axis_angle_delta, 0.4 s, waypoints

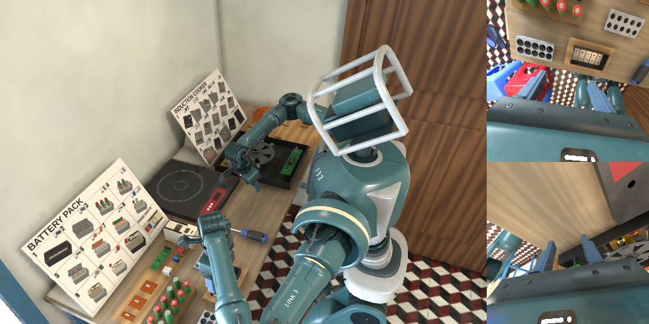R 407 -137 884, -14 -30 -94, 91 -42 0, 48. L 312 312 970, 0 -1 -100, 1 -100 1, 80. Base. Camera -23 805 1856, 34 -69 -64, -91 -41 -4

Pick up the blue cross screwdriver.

right position: -2.9 4.3 0.1; rotation: -0.11 0.01 0.99 34.3
left position: 0.0 0.0 0.0
